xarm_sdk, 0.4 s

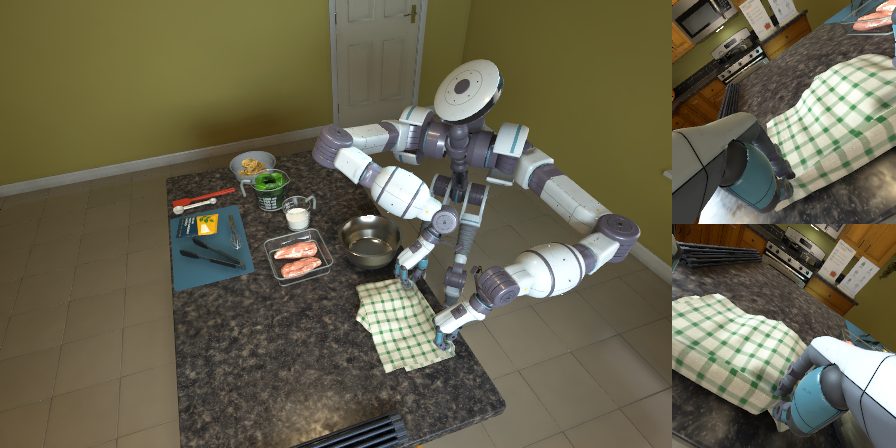R 655 12 48, 0 1 -100, 71 -70 -1, 0, tips 24 49 152, 31 68 154, 5 61 153. L 832 185 42, 0 0 -100, -71 70 0, 0, tips 20 -48 152, 31 -63 155, 4 -61 154. Camera 1636 254 1156, -67 -36 -65, -45 89 -3
right.set_servo_cartesian([655.5, 12.0, 47.7, -179.7, -0.2, 45.4])
right.set_gripper_position(0)
right.move_thumb(24.2, 49.0, 152.1)
right.move_index(31.3, 68.4, 154.0)
right.move_middle(5.0, 61.1, 153.3)
left.set_servo_cartesian([832.2, 185.2, 41.8, 179.9, 0.0, -134.8])
left.set_gripper_position(0)
left.move_thumb(20.1, -48.1, 152.4)
left.move_index(30.6, -62.9, 155.0)
left.move_middle(4.3, -60.9, 153.8)

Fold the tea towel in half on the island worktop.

right.set_servo_cartesian([655.4, 12.3, 47.7, -179.6, -0.2, 45.4])
right.set_gripper_position(276)
right.move_thumb(21.3, 29.2, 153.1)
right.move_index(29.8, 87.5, 154.2)
right.move_middle(5.8, 86.6, 154.5)
left.set_servo_cartesian([832.2, 185.3, 41.8, 179.9, 0.0, -134.8])
left.set_gripper_position(265)
left.move_thumb(21.3, -28.2, 153.4)
left.move_index(29.5, -87.4, 154.9)
left.move_middle(6.3, -85.4, 154.1)
